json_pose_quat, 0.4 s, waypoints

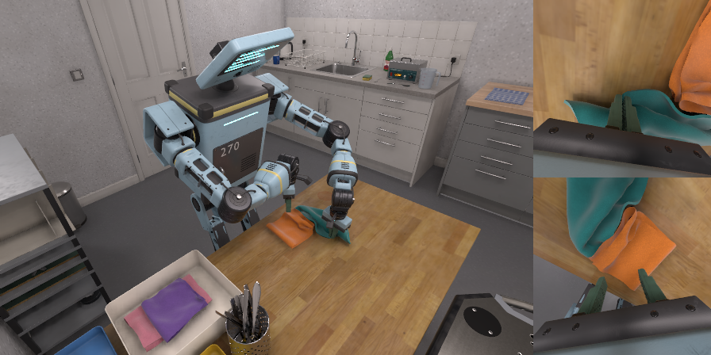R 276 87 868, 0 0 -100, 71 -70 0, 55. L 468 154 766, -12 1 -99, -99 3 12, 3. Base. Camera 930 -661 1651, -61 58 -54, 71 70 -4
{"right": {"position": [0.276, 0.087, 0.868], "rotation": [0.001, 0.923, 0.385, -0.001], "gripper": 0.055}, "left": {"position": [0.468, 0.154, 0.766], "rotation": [0.039, 0.695, -0.716, -0.044], "gripper": 0.003}, "base": [0.000, 0.000, 0.000]}

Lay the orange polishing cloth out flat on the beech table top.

{"right": {"position": [0.276, 0.088, 0.868]}, "left": {"position": [0.466, 0.156, 0.768], "rotation": [0.035, 0.702, -0.711, -0.035], "gripper": 0.005}}
